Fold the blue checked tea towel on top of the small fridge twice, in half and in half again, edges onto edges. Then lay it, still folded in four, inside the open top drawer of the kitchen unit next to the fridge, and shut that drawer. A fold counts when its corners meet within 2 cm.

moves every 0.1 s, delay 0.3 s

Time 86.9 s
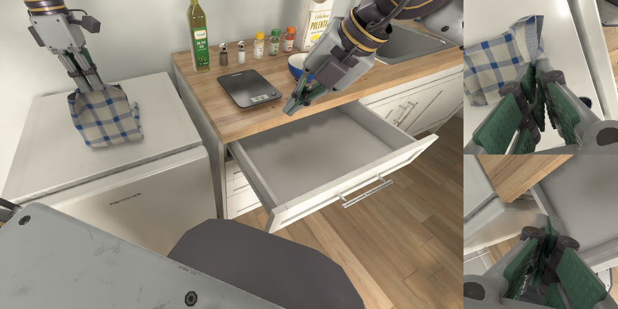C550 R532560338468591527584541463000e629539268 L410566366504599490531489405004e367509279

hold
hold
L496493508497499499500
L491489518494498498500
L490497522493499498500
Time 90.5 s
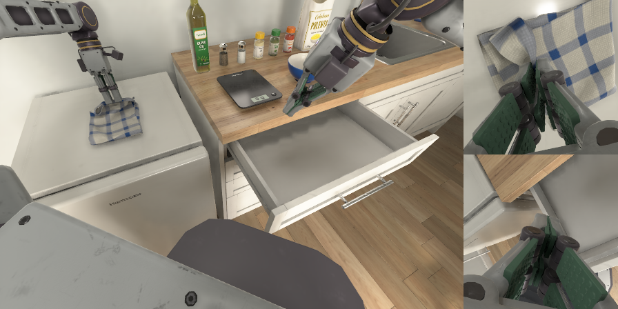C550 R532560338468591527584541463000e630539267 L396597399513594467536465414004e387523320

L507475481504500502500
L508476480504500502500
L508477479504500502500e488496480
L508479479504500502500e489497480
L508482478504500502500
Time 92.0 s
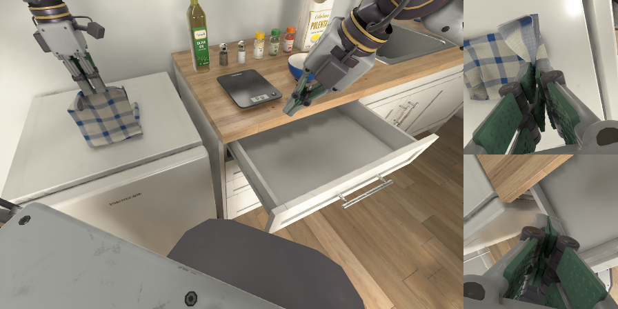C550 R532560338468591527584541463000e630539268 L409569368502600494539494408004e366510278

L507497483
hold
hold
hold
hold
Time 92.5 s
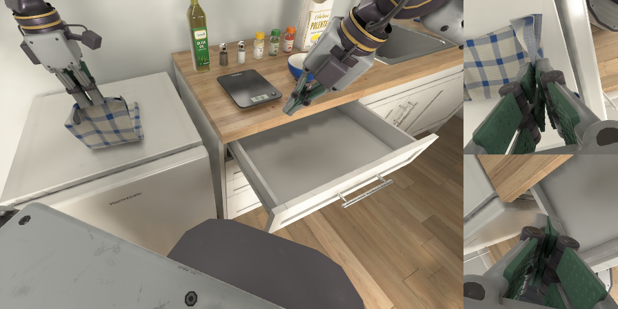C550 R532560338468591527584541463000e629539268 L415567352500600500539500408004e366506264

hold
hold
hold
hold
hold
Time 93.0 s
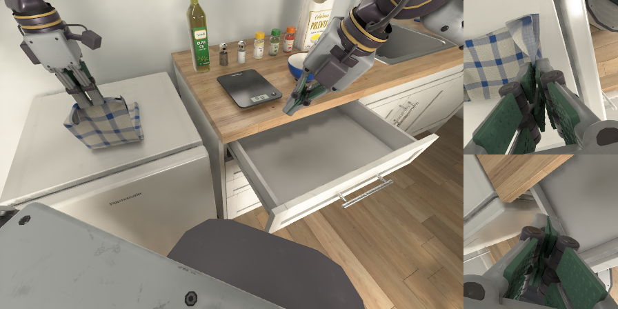C550 R532560338468591527584541463000e629539268 L415567352500600499539499408004e366506264

hold
hold
hold
hold
hold
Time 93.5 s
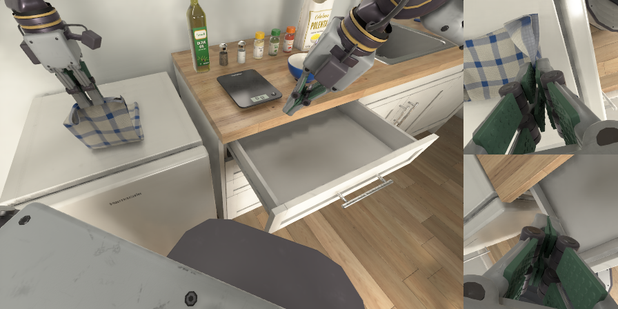C550 R532560338468591527584541463000e629539268 L415567352500600499539499408004e366506264

hold
L500498500
L493496510
L486495521499500500500
L483496528498500499500
L483497531498501499500e503505529
L484501531497501499500
L485504531496500499500e502515536
L488507526496500499500e502516533
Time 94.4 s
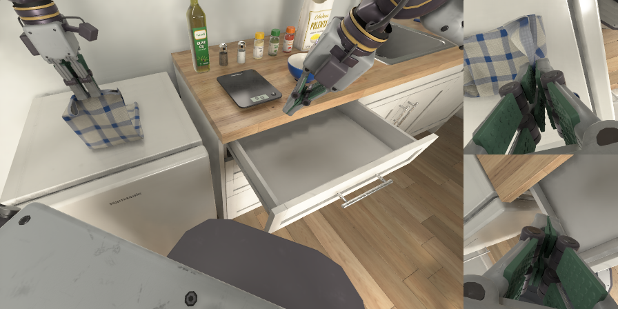C550 R532560338468591527584541463000e629539268 L409566361501600497539497408004e365508271

L490509522496500499500e506509528
L492509520497501498500e508506526
L494511518496501498500e508508525
L494513516495500498500
L494515516495500498500
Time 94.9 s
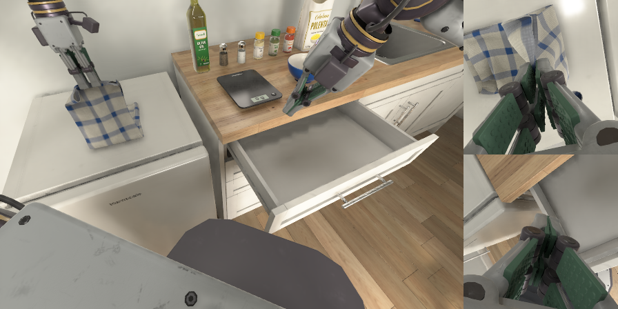C550 R532560338468591527584541463000e630539268 L402570377504599488538488408004e368514287

L494515516496501498500
L495516516496501498500
L496518516495500498500
L496519515495500498500
L496520514496500498500
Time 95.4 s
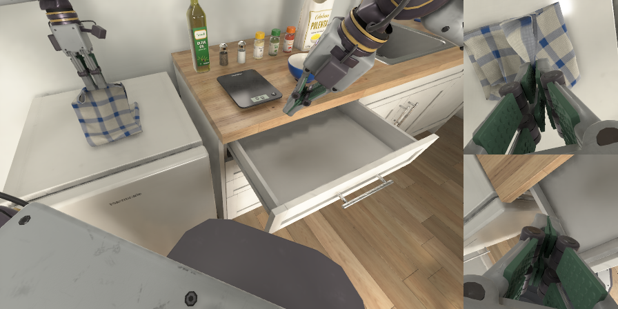C550 R532560338468591527584541463000e629539268 L398578387508597479536477410004e373516300

L496522513496500498500
L496524512496500498500
L497526512497501498500
L496527512497501499500
L496527511497500499500
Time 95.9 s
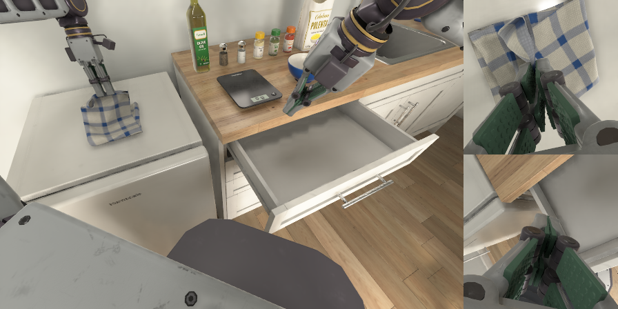C550 R532560338468591527584541463000e629539268 L395590396512594469535466412004e383519314

L497523509
L498515505500500500500
L499505501
hold
hold
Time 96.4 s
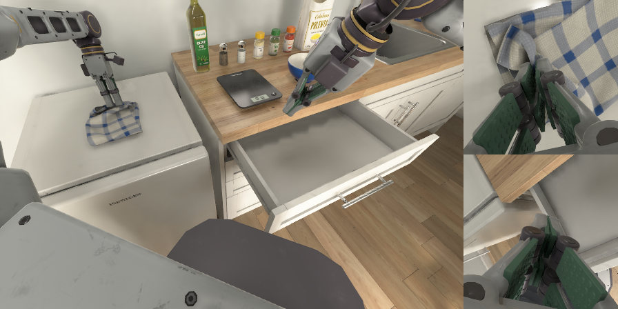C550 R532560338468591527584541463000e629539267 L392606403514592462533460415004e392529326

L501498498
hold
L503491494501500500500
L505480487503500501500
L507474483504500501500
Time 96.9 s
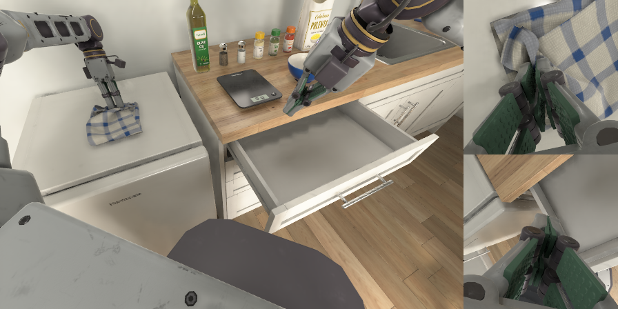C550 R532560338468591527584541463000e629539268 L392607404514592463533460414004e393530327

L508474482504501501500
L508476483504501502500
L508476483504500502500
L506476482503500502500
L505477481504501502500
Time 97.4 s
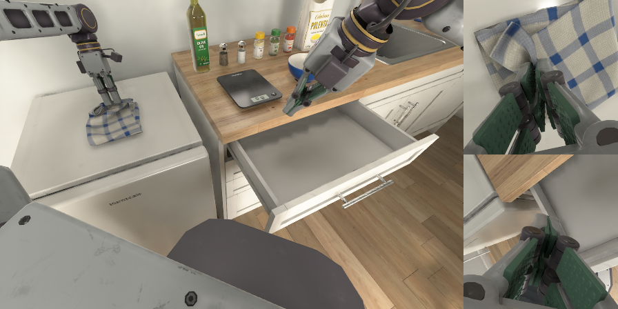C550 R532560338468591527584541463000e630539267 L394600399513594468533465412004e384523318

L506478481505501502500
L506478481504500501500
L505479481504500501500
L506481482504500502500
L506482481504501502500
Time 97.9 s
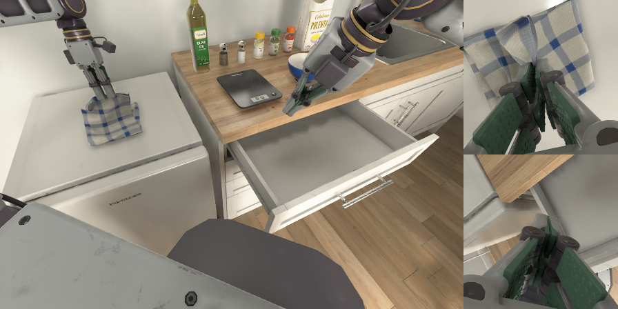C550 R532560338468591527584541463000e629539268 L398588390509597476533475409004e373520303

L506484481503501502500
L506485481503500501500e492505487
L507486482503500501500e495496486
L507487481503500501500e498487485
L507487478503501502500e501477480
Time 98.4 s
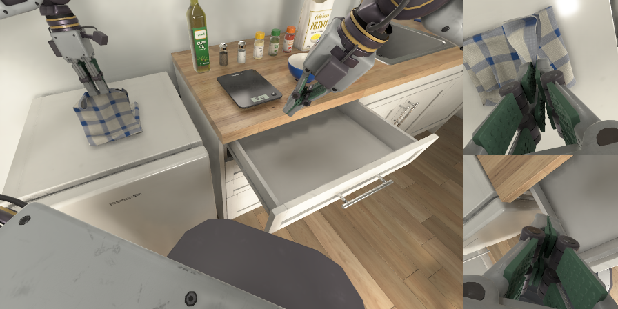C550 R532560338468591527584541463000e630539268 L402578380505599486533485407004e365525293

L509487475504501502500e503471474
L510488473505500502500e504472472
L511490469504500501500e501481471
L512493463503500501500e499488468
L511495464503500501500e499491470
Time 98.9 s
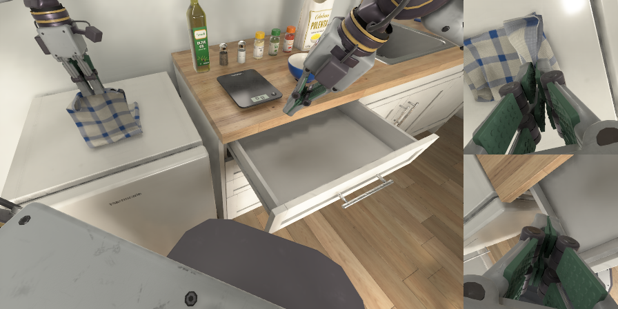C550 R532560338468591527584541463000e630539268 L406571370502600493533493406004e364516281

L509496472e500495479
L504496491500501500500
L498497513499501500500
L494498527497500499500
L492500530497500499500
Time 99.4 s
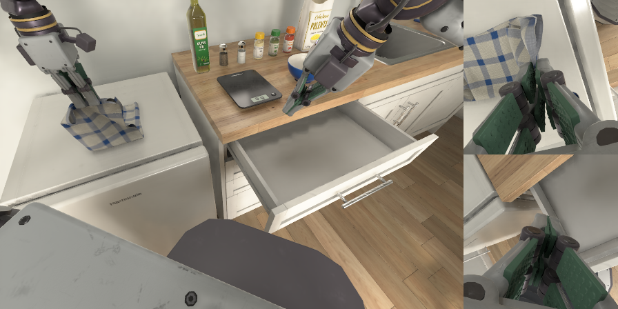C550 R532560338468591527584541463000e629539268 L411569354500600500533500406004e364509263

L492503528497500499500e502509532
L493506526497500499500e504509532
L494509523497500499500e505510530
L495511521496500498500e506509528
L495512519496500498500
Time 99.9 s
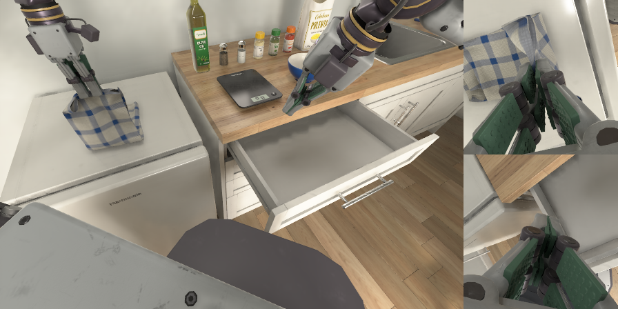C550 R532560338468591527584541463000e629539268 L408569365502600494533494406004e364513277

L495512519496500499500
L495512517496500499500e513495523
L496512517496500498500e515494523
L495514517496500498500e515498524
L493517516495500498500e516501526
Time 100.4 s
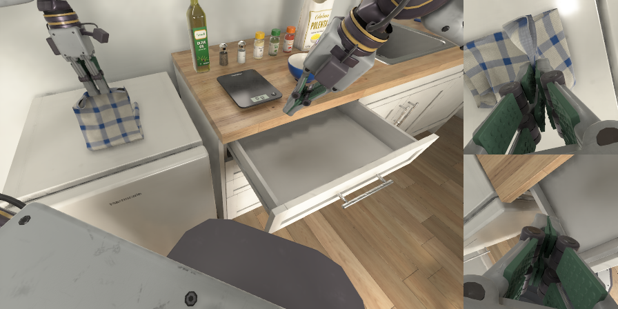C550 R532560338468591527584541463000e629539268 L405576378505599485533484407004e368517291

L494517516495500498500e517501526
L495518516496500498500e520500527
L495517515496500498500e520503527
L495515514496500499500e518509526
L497510510497500499500
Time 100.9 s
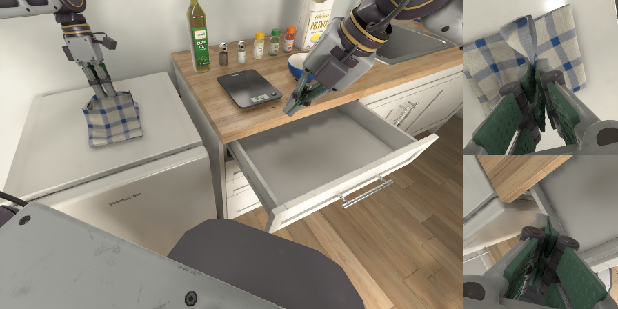C550 R532560338468591527584541463000e629539268 L401585388509596475532473409004e376516304

L499504503
L500499499
hold
hold
hold
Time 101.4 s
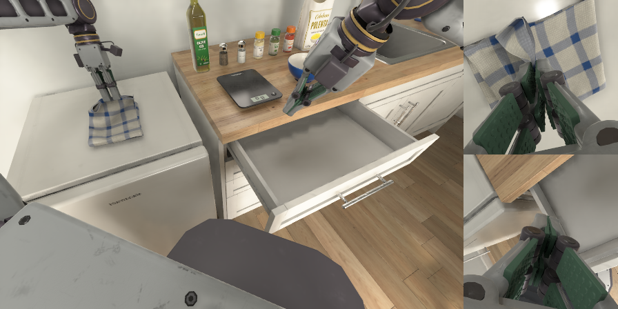C550 R532560338468591527584541463000e629539267 L399593394511594468531466411004e383518313

L498505504499500500500
L495512509498500499500
L495517512497499499500
L495517512497499499500
L496515509
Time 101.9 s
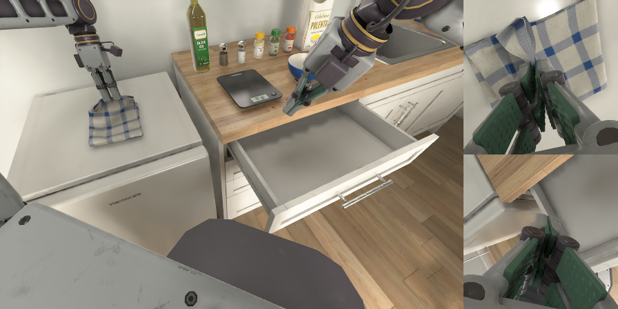C550 R532560338468591527584541463000e629539268 L398594396511594468531466411004e384519315

L496514507499499500500
L496512506498499500500
L497511505498500499500
L499506503
hold
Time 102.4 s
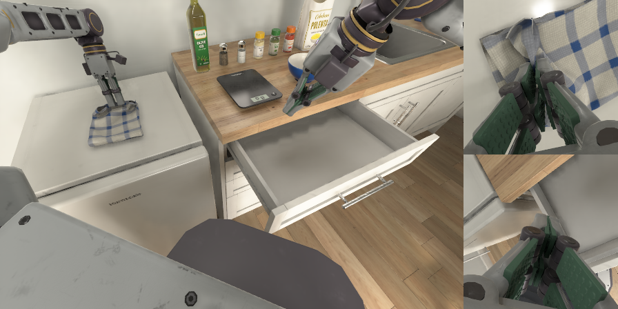C550 R532560338468591527584541463000e629539267 L395604402513592464532461413004e391526324

hold
hold
hold
hold
L499499500502499501517
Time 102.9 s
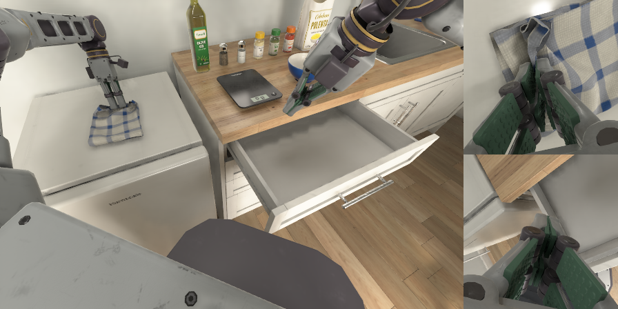C550 R532560338468591527584541463000e629539267 L394607404514591462531459414004e394529328

L498500502504499502500
L497500506505499502500
L496499510507500503500
L495498512508500503500
L495497511507500503500
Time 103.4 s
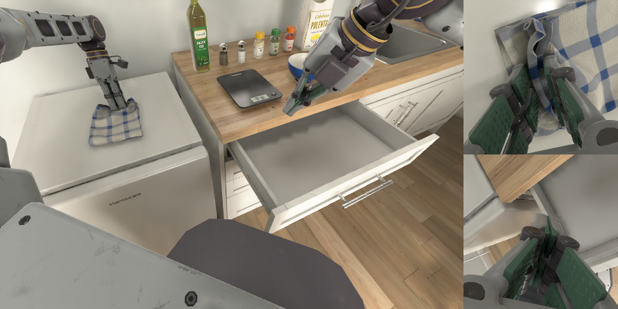C550 R532560338468591527584541463000e629539267 L394608405513593466533463413021e394529327

L496493508506500502500
L497485505505500502500
L497473496504500501500
L498464486503500501500e482487481
L500468478503500501500e473492475
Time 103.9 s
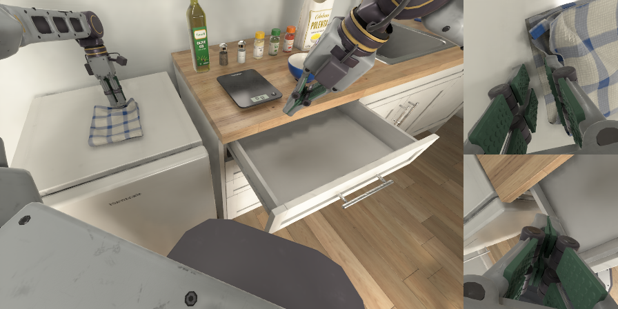C550 R532560338468591527584541463000e629539267 L391607412509597476534475410021e393528326

L501478474503500501500e469501472
L501484474503500501500e471507473
L502487477503500502500e477509477
L502489482502500501500e485507484
L502493489
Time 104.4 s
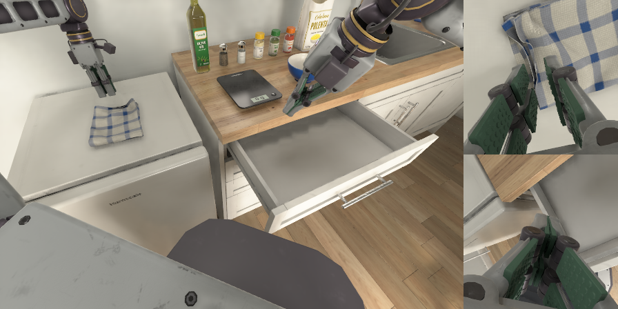C550 R532560338468591527584541463000e630539268 L390593403506599484535483408021e380523314

hold
hold
hold
hold
hold
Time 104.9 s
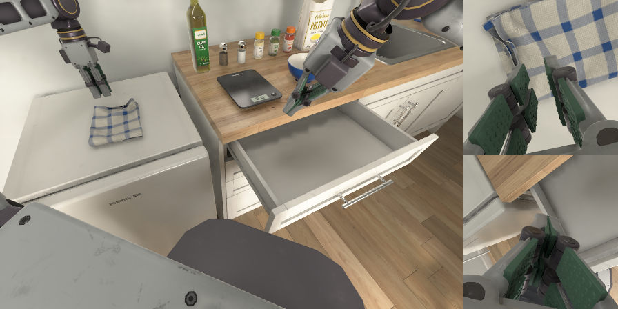C550 R532560338468591527584541463000e630539268 L391590398505599487535486407021e372527305

L500497497
hold
hold
L513507497501500501500
L526517496503500501500
L533523495503500502500
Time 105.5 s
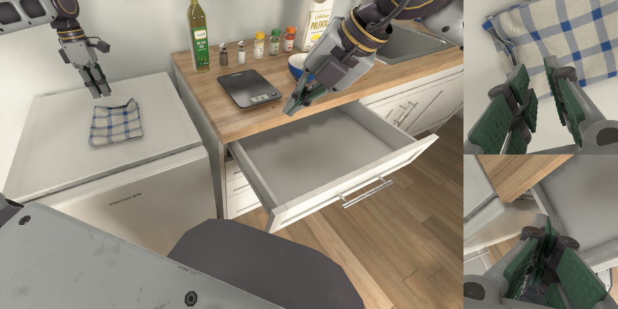C550 R532560338468591527584541463000e630539268 L391590397505599487535486407021e372527305

L534523496503500502500
L528523499503500501500
L517522503
L506515508502500500500
L499508512504500500500
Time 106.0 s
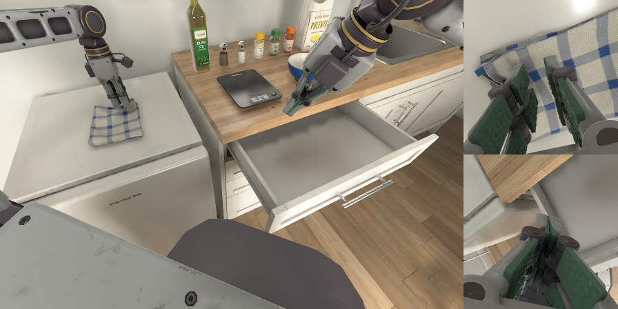C550 R532560338468591527584541463000e629539268 L405601396502600491535490407021e372527306

L496504514505500501500
L495501515505500502500
L496500512504500501500
L497501508503500501500
L498503504
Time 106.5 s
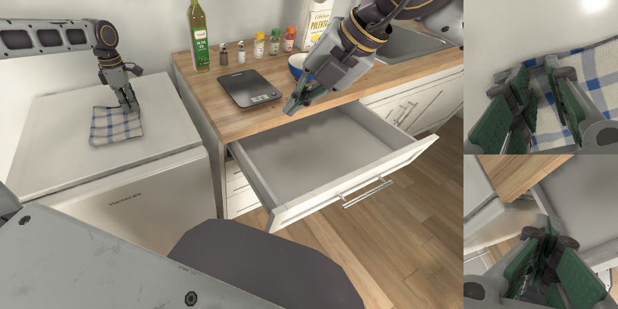C550 R532560338468591527584541463000e629539268 L407608402501600495535495407021e376526310

L499504500501500500500
hold
L500499498
L499493497
L497484495
